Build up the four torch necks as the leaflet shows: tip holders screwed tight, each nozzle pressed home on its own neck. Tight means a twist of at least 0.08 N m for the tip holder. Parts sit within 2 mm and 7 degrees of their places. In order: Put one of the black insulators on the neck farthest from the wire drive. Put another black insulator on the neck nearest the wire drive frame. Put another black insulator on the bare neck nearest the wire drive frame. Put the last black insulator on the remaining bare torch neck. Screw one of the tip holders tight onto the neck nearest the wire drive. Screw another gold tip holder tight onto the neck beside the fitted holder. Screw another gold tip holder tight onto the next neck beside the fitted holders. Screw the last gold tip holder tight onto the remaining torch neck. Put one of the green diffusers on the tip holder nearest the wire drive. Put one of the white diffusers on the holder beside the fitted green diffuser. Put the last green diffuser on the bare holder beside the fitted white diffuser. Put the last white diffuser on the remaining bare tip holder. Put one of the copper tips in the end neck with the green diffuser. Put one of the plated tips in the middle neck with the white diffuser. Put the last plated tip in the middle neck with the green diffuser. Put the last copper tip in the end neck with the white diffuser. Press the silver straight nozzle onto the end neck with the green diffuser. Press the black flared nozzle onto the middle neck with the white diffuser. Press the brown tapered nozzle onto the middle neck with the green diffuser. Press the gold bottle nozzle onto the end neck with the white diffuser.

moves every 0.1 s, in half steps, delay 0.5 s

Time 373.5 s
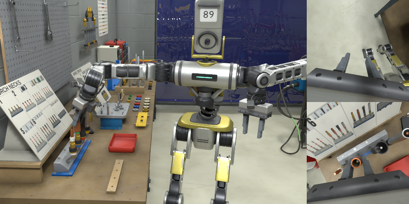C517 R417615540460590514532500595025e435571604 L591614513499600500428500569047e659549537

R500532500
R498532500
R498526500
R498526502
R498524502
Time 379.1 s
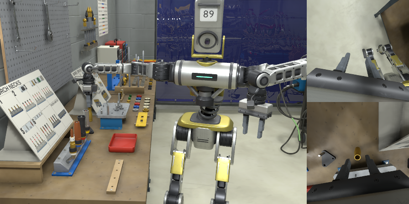C517 R405634662499600500498500600044e473583688 L591614513499600500428500569047e658549537

R496542498
R496562500500500498500e496526494
R498570500
R500558500
R500534500
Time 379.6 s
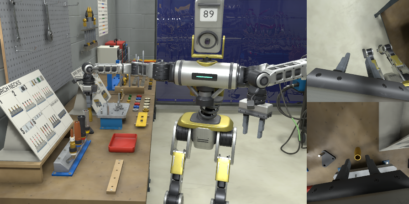C517 R405634661499600500498500600044e473584688 L591614513499600500428500569047e658549537

R500514500
hold
hold
R500500500500500500460
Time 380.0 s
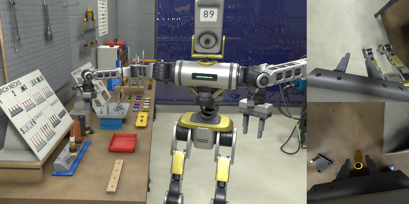C517 R405647661500600500498500600044e472589686 L591614513499600500428500569047e659549537

R500500500500500500460
R500500500500500500467
hold
R500496500
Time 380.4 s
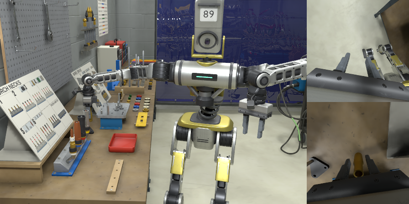C517 R405650661500600500498500600044e472589686 L591614513499600500428500569047e659549537

R500482500
R500464498
R499442490e498484502
R497430482e494484500
R499442482
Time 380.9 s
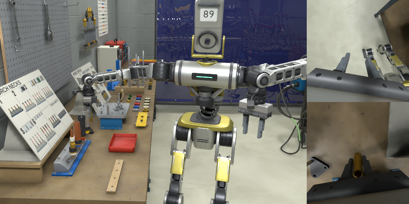C517 R405650661500600500498500600026e472589686 L591614513499600500428500569047e659549537

R501462488
R498480494
hold
hold
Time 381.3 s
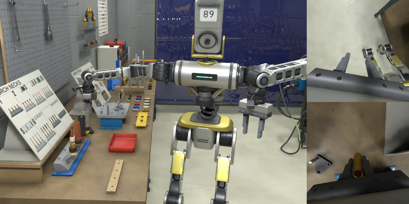C517 R405641660500600500498500600026e471586687 L591614513499600500428500569047e659549537

hold
R495490484
R488480465
R482466439e463494478
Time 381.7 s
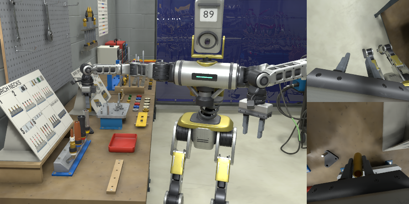C517 R404634658500600500498500600026e470584686 L591614513499600500428500569047e658549537

R479458421e450494467
R478452408e448472465
R480452407e445462458
R486454403
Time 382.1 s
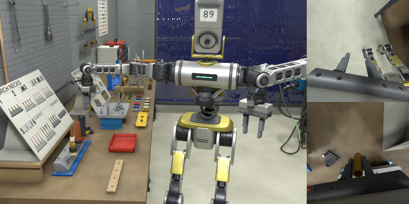C517 R404633655500600500498500600026e468583685 L591614513499600500428500569047e659549537

R488458401
R492460399e448498441
R499462396e450502437
R503466394e454496435
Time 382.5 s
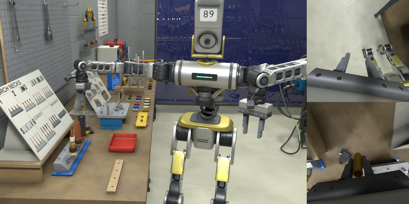C517 R399624638500600500498500600026e457578677 L591614513499600500428500569047e658549537

R509470396
R513474395
R517478395
R521480393
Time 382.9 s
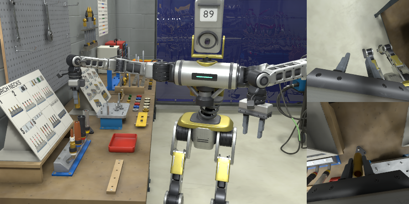C517 R398615617500600500498500600026e446576665 L591614513499600500428500569047e658549537

R523482393
R523482395
R523482395
R525482395
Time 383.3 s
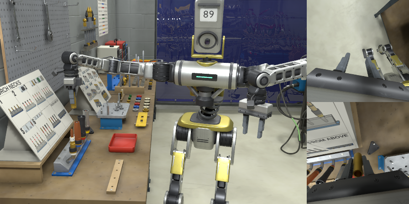C517 R399610597500600500498500600026e440575653 L591614513499600500428500569047e658549537

R525482395e496484408
R523482395e502478406
R523482395
R525484395
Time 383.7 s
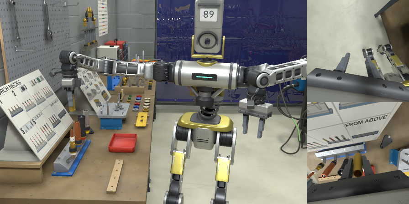C517 R405605572500600500498500600026e433572631 L591614513499600500428500569047e658549537

R525484395
R524486399
R522492407
R516510435
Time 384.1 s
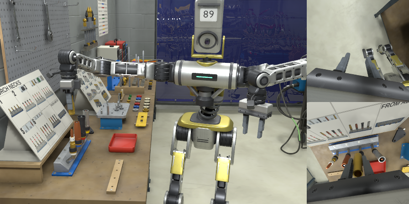C517 R410602549500600500498500600026e434569611 L591614513499600500428500569047e658549537

R508524464
R501524488
R498514496
R500506500
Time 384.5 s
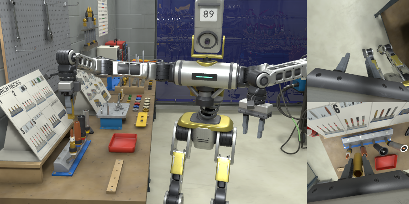C517 R416599528500600500498500600026e441565589 L591614513500600500428500569047e658549537

hold
hold
hold
R500510500
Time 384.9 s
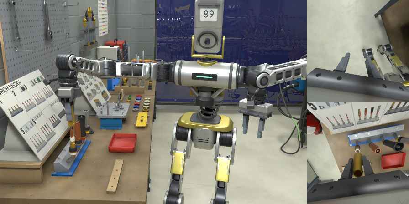C517 R417603520500600500498500600026e443566585 L591614513499600500428500569047e658549537

R498522498
R498530500
R500530500
R502528500
R502526500
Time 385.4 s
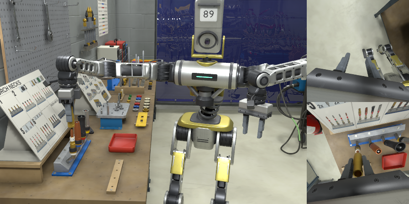C517 R417603520500600500498500600026e443567586 L591614513499600500428500569047e658549537

R500524500
R500520500
R500514500
R500510500
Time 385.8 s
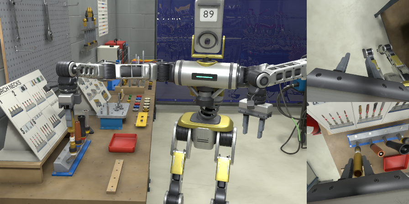C517 R417610520500600500498500600026e442570586 L591614513499600500428500569047e659549537

R500506500
hold
hold
hold
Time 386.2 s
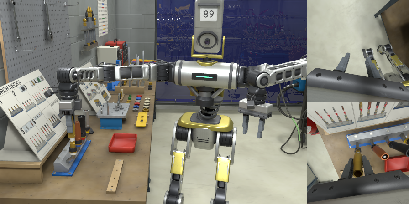C517 R417615520500600500498500600026e441572587 L591614513499600500428500569047e659549537

R500512500
R500526502
R500532502
R500530500
R500526498
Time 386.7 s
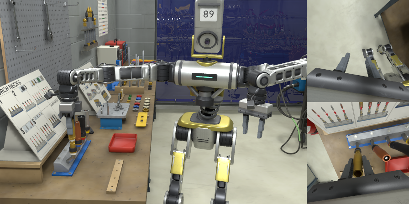C517 R417616520500600500498500600026e441572587 L591614513499600500428500569047e659549537

R500524500
R500526500
R500524500
R498522500
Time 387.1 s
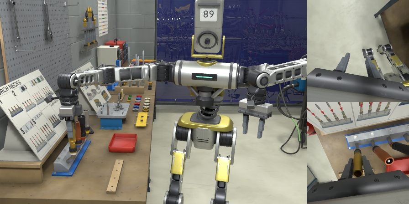C517 R417621520500600500498500600026e441575588 L591614513499600500428500569047e659549537

hold
hold
hold
R500510500
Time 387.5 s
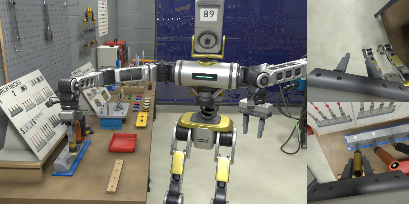C517 R417625520500600499498501600026e441576588 L591614513499600500428500569047e658549537

R500502500
R500498500
R500494500
hold
hold
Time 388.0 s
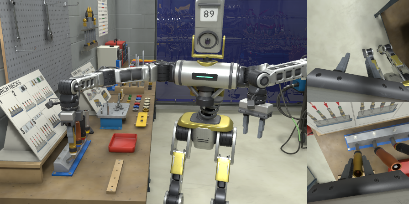C517 R417625520500600499498501600026e441576588 L591614513499600500428500569047e658549537

hold
R500494500500500500519
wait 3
R500490500
R500470500
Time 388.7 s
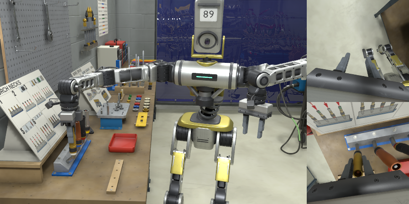C517 R417625520500600500498500600026e441576588 L591614513499600500428500569047e659549537

R502442500
R506416500
R532416500500500500535
R572440499
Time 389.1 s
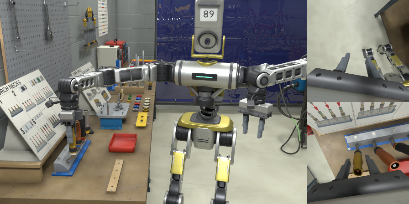C517 R417624520500600500498500600045e441575588 L591614513499600500428500569047e658549537

R596470498
R604488499
R590498498
R562498498
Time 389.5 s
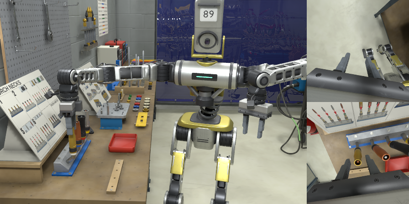C517 R419610520500600500498500600045e441569587 L591614513499600500428500569047e658549537

R534500498
R514502499
hold
R500500500500500500500
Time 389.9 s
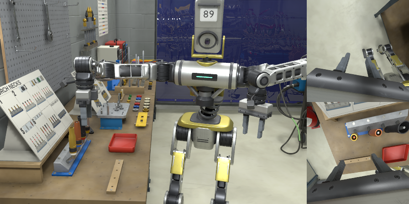C517 R438604520499600500498500600080e440569589 L591614513499600500428500569047e658549537

R500500500
R510500501
R528500502
R554500503
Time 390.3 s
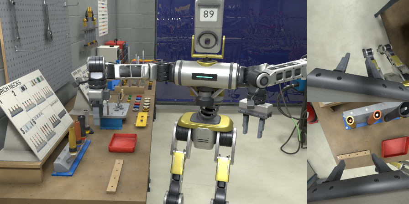C517 R445604520500600500498500600080e441570589 L591614513499600500428500569047e658549537

R582500505
R600500508e507484488
R606498509e509478487
R602498508e513482479
R598500508
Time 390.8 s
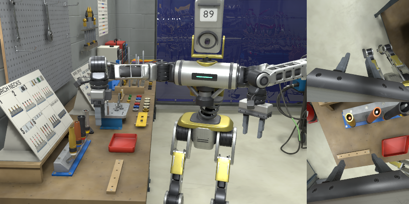C517 R447604520500600500498500600080e441570589 L591614513499600500428500569047e658549537

R580500507
R556500506
R530500502
hold
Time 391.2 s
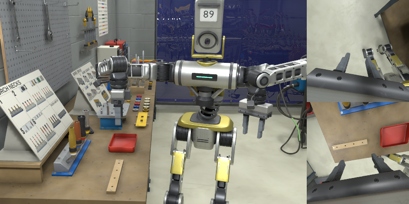C517 R470604522499600500498500600080e443567585 L591614513499600500428500569047e658549537

hold
hold
hold
hold
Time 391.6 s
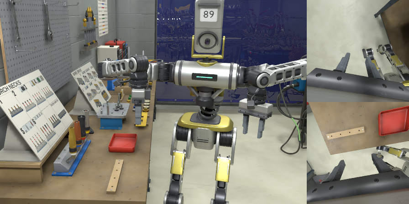C517 R485604523499600500498500600080e445566581 L591614513499600500428500569047e658549537

hold
hold
hold
hold
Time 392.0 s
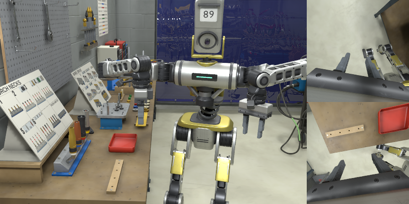C517 R485604523500600500498500600080e446566581 L591614513499600500428500569047e658549537

hold
hold
hold
hold
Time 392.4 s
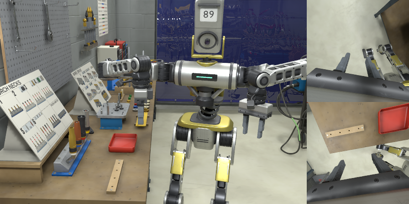C517 R485604523500600500498500600080e446566581 L591614513499600500428500569047e659549537

hold
hold
hold
hold
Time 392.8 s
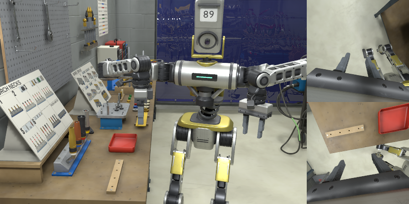C517 R485604523500600500498500600080e446566581 L591614513499600500428500569047e659549537

done
